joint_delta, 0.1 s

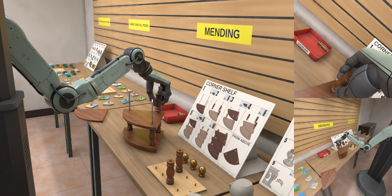R joints 64 28 90 -5 -78 7, 379 -606 177, 1 -4 -100, 32 -95 4, 15, tips 20 41 147, 31 75 149, 8 75 149, -14 52 68. Torso joints 668. Base. Camera -854 -305 576, 94 -19 -29, -20 -98 0

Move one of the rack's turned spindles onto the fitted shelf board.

R499496498499508501485t502520493i497488496m500490496r500499500 B500500500
